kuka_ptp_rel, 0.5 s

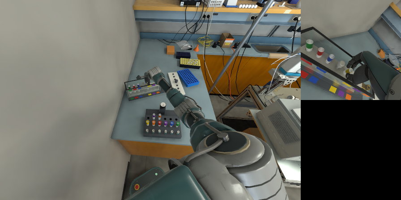R joints 37 27 -19 59 22 -52 16, 698 -329 98, 6 -2 -100, 98 -19 6, 14, tips 14 30 124, 24 59 125, 6 59 125, -10 43 56, -22 41 51. Torso joints 911. Base. Head -29 54. Camera 117 -39 743, 52 -28 -81, -48 -88 0

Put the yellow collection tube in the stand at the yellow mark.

PTP_REL {A1 -1.72, A2 1.75, A3 1.02, A4 8.37, A5 -1.07, A6 -6.31, A7 3.30}
GRIP(16.8)
SET_thumb({thumb_x -0.1, thumb_y 1.1, thumb_z -0.5})
SET_middle({middle_x -0.1, middle_y 3.0, middle_z -0.1})
